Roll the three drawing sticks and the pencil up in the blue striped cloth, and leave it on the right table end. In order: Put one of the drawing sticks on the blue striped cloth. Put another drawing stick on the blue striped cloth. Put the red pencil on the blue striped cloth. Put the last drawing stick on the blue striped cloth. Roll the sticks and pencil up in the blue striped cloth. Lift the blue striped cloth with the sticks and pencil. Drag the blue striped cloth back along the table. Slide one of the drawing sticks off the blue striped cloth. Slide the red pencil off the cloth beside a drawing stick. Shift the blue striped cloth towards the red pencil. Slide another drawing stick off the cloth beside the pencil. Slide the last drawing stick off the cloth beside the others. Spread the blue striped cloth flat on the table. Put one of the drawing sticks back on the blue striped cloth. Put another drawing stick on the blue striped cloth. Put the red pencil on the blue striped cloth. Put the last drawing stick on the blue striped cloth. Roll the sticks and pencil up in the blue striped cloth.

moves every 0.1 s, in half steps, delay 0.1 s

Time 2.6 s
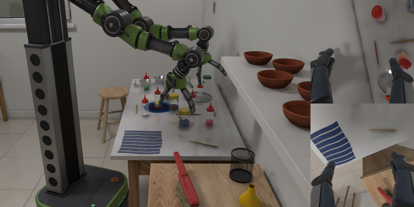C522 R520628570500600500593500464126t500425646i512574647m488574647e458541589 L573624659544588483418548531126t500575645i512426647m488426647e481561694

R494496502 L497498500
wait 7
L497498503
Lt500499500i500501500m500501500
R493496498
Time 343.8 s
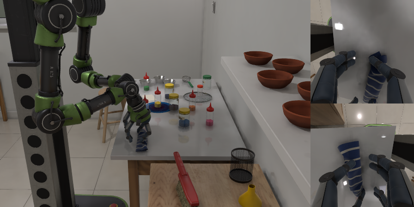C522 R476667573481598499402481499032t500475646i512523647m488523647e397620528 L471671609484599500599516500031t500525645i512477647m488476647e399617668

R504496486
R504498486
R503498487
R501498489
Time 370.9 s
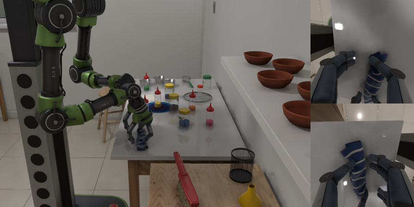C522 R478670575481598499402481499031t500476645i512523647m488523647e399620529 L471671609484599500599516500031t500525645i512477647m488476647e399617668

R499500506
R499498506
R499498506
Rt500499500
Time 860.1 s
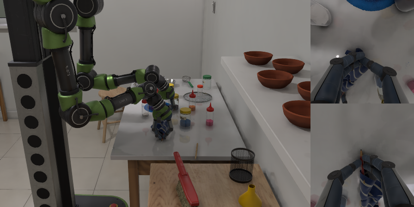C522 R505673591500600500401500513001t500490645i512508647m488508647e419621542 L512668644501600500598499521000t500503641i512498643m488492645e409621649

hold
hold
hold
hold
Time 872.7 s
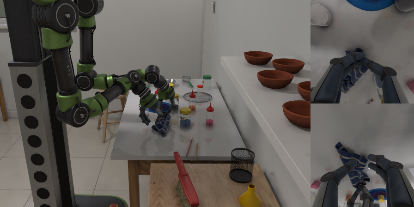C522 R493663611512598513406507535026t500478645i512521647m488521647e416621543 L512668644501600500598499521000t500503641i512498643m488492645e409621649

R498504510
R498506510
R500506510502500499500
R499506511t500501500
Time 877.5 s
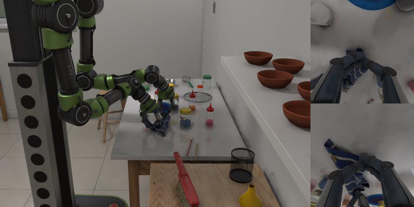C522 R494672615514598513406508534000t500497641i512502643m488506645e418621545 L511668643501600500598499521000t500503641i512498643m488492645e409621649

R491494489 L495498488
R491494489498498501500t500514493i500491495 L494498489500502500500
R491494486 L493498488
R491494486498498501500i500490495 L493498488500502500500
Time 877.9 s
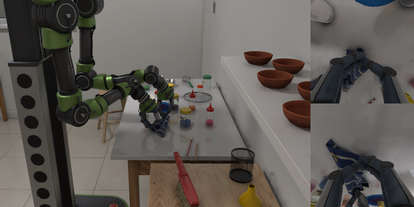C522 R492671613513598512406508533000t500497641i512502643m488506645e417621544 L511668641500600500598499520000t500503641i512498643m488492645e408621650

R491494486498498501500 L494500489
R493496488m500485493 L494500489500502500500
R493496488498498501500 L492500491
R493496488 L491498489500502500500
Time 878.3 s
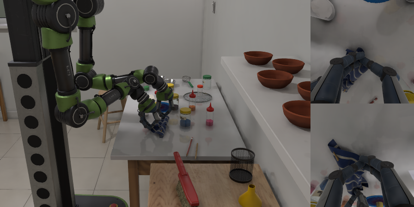C522 R491670611512599512406508532000t500497642i512502643m488506645e416621542 L510668639500600500598500519000t500503641i512498643m488492645e408620650

R493496488498498501500 L492498491
R491496486 L492498491
R491496486498498501500 L492500491500502500500
R493496485 L491500489
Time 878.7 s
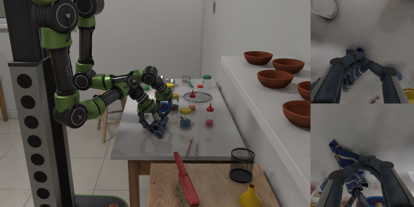C522 R490670609511599511405507531000t500497642i512502643m488506645e414621541 L509668638500600500598500519000t500503641i512498643m488492645e407620650

R493496485498498501500 L491500489
R493496485 L492500491
R491498486497498500500 L492498491
R493498488 L492498491500502500500
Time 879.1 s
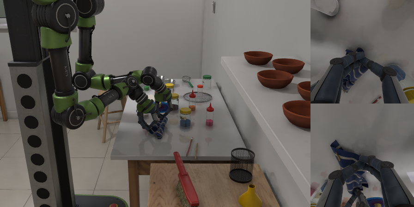C522 R489669606510599510405507530000t500497641i512502643m488506645e413621539 L508668636500600500598500518000t500503641i512498643m488492645e406620651

R493498488498498501500 L492498491
R491498486 L492500491
R493498485498498501500 L492498491
R493498485 L492498491
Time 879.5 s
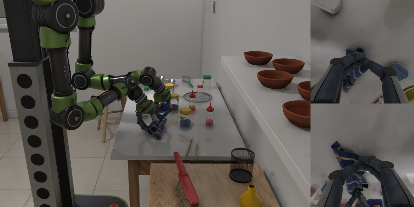C522 R488669604510599510405506529000t500497641i512502643m488506645e412621537 L507668634500600500599500517000t500503641i512498643m488492645e406620651

R494498487 L491498492500502500500
R494498487498500501500 L491498492
R494498487 L492498491
R494498487498498501500 L492498491
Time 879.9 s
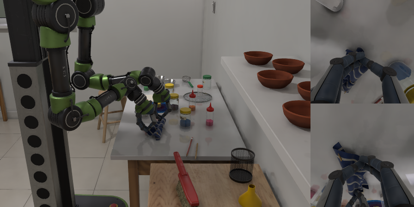C522 R487669602509599509404506528000t500497641i512502643m488506645e411621536 L505668633500600500599500516000t500503641i512498643m488492645e405620652

R494500487498498501500 L491500489
R494498487498498501500 L490500490
R494498487 L491500489500502500500
R494498487498498501500 L492498491
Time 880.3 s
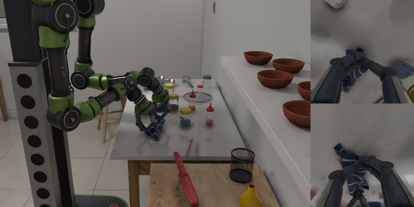C522 R487669599508599508404506527000t500497641i512502643m488506645e410621535 L504668631500600500599500516000t500503641i512498643m488492645e404620653

R494498487 L492498491
R493498485 L491498492
R493498485498498501500 L491500492
R493500485 L491500492499502498500
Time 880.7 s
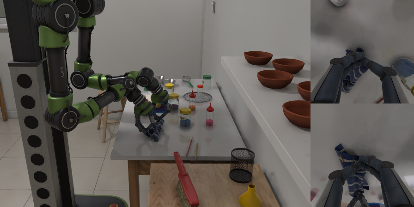C522 R486669597507599507404505527000t500497641i512502643m488506645e408621533 L503668630500600500599500515000t500503641i512498643m488492645e404620653

R494500487 L492500491
R494500487 L492498491
R494498487498498501500 L492498491
R494498487 L491498492
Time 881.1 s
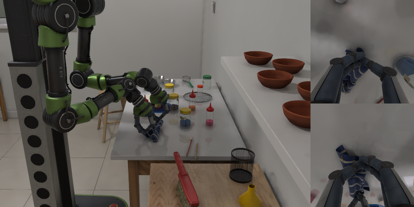C522 R485669595507600507404505526000t500497641i512502643m488506645e407621532 L502668628501600500599499514000t500503641i512498643m488492645e403620654

R494498487 L491500492
R494500487498498501500 L492500491500502500500
R494500487 L492500491
R494500487 L492498494
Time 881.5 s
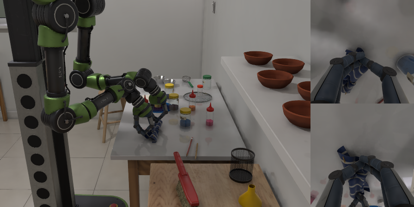C522 R484669592506600506403504525000t500497641i512502643m488506645e406621530 L501668627501600500599499514000t500503641i512498643m488492645e403619655

R495498484 L492498494
R493498485497498500500 L491498492
R494498487 L491500489500502500500
R494500487498498501500 L492500491
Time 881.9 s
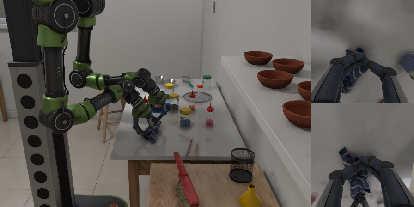C522 R483669590505600505403504524000t500497641i512502643m488506645e404621529 L500668626501600500599499513000t500503641i512498643m488492645e402619655

R494500487 L492500491
R494500487498498501500 L491500492
R493498488 L491500492
R494498487 L492498491500502500500
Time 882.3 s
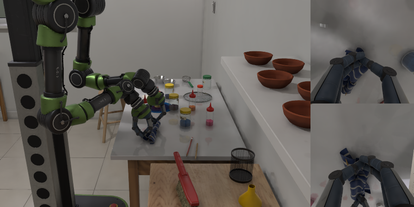C522 R483669587505600504403504523000t500497641i512502643m488506645e403620528 L498668624501600500599499513000t500503641i512498643m488492645e402619656

R494498487500498500500 L492498491
R494498487498498501500 L494498489
R494500487 L492500491
R494500487 L492500491
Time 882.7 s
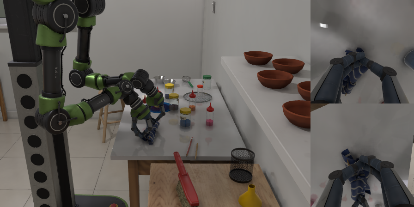C522 R482668585504600504402503522000t500497641i512502643m488506645e401620527 L497668622501600500599499512000t500503641i512498643m488492645e402619657

R494500487498498501500 L491500492500502500500
R491498486 L492498491
R491498486 L492498491
R493498485 L492500491
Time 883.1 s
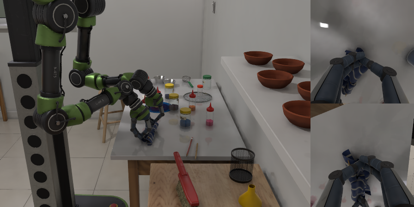C522 R481668583503600503402503521000t500497641i512502643m488506645e400620526 L496668621501600500599499511000t500503641i512498643m488492645e401619657

R494498487498498501500 L491500492
R494500487 L491500492500502500500
R494500487 L492500494
R494500487498498501500 L492500494
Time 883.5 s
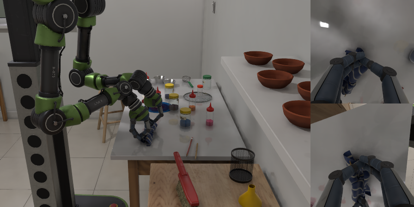C522 R480668580503600502402502520000t500497641i512502643m488506645e398619525 L495668619501600500599499510000t500503641i512498643m488492645e401619658

R493498488 L492500491
R493498488 L492500491
R494498487 L492500491
R495498488498498501500 L491500492500502500500
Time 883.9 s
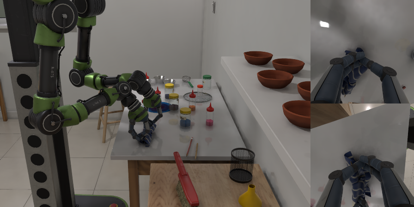C522 R479668578502600502402502519000t500497641i512502643m488506645e396619524 L494668618501600500599499510000t500503641i512498643m488492645e401619659

R495500488 L491500492
R494500487 L492500491
R494500487498498501500 L492498491
R493498488 L492498491
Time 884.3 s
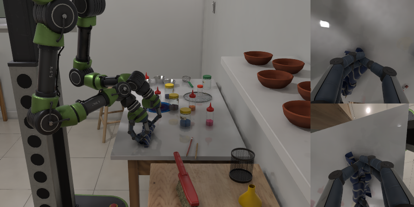C522 R478668576502600501402501518000t500497641i512502643m488506645e395619523 L493668616501600500600499509000t500503641i512498643m488492645e401619659

R493498488 L492498491500502500500
R493498488 L491500492
R494500487498498501500 L492500494
R495500488 L492500494
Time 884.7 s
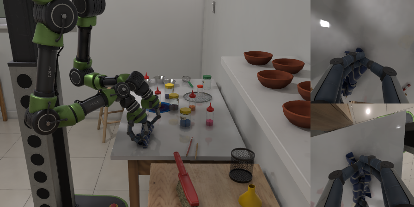C522 R477668574501600501402501517000t500497641i512502643m488506645e393618522 L491668615501600500600499508000t500503641i512498643m488492645e402619660

R495500488 L495500494
R497498490 L493500495
R495498491 L495500497
hold
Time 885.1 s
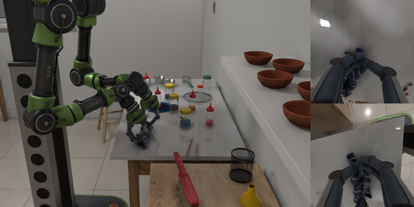C522 R477668572500600500401500517000t500497641i512502643m488506645e392618522 L490668614500600500600500508000t500503641i512498643m488492645e402619661

hold
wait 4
L500500503
hold
hold
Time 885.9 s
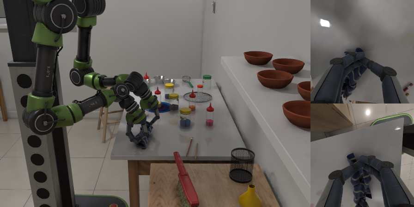C522 R477668571500600500401500517000t500497641i512502643m488506645e391618521 L490668614500600500600500508000t500503641i512498643m488492645e402619661

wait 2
R500498500
R500496500
R500490500
R500486503
R501484504
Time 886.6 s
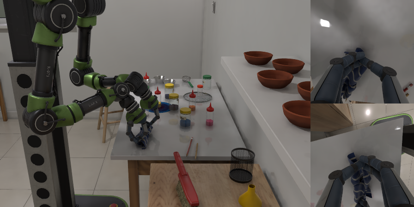C522 R477667572500600500401500517000t500497641i512502643m488506645e391618521 L490668614500600500600500508000t500503641i512498643m488492645e402619661

R501484504498500501500 L497500500
R501486504
R501486504
R500486503
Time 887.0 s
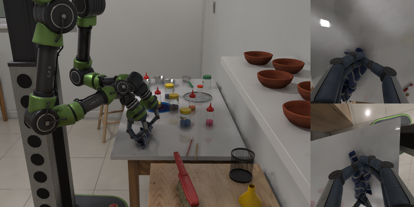C522 R477665572500600500401500517000t500497641i512502643m488506645e393618522 L490669614500600500600500508000t500503641i512498643m488492645e401619661

R501486504 L497500500
R501486504 L496500498
R503486503
R503486503
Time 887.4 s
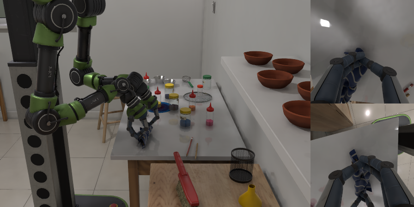C522 R478662573500600500401500517000t500497641i512502643m488506645e394618523 L490669614500600500600500508000t500503641i512498643m488492645e401618661

R504486502 L499498498
R505488503
R505488503 L499498498500502500500
R505488503
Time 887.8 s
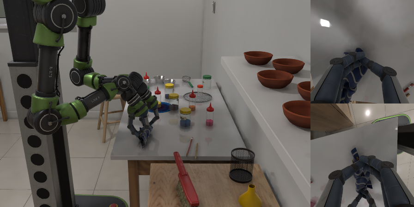C522 R479660573500600500401500517000t500497641i512502643m488506645e395619524 L490668613500600500600500508000t500503641i512498643m488492645e402619661

R504488502 L497500500
R505488503 L497500500
R507488502
R508488504
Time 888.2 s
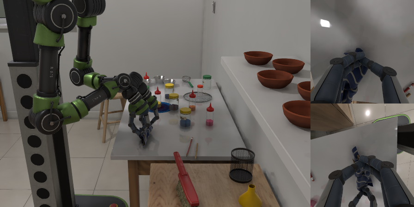C522 R480658574500600500401500517000t500497641i512502643m488506645e396619525 L490669613500600500600500507000t500503641i512498643m488492645e401618661

R508490501 L499498498
R508490501
R508490501 L497498497
R508488501
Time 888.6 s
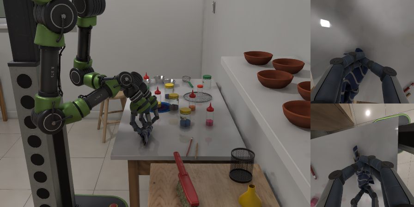C522 R481656574500600500401500517000t500497641i512502643m488506645e397619526 L489668613500600500600500507000t500503641i512498643m488492645e402618661

R510488502499498498500 L497500500
R510488502
R510490502 L497502500
R508492501
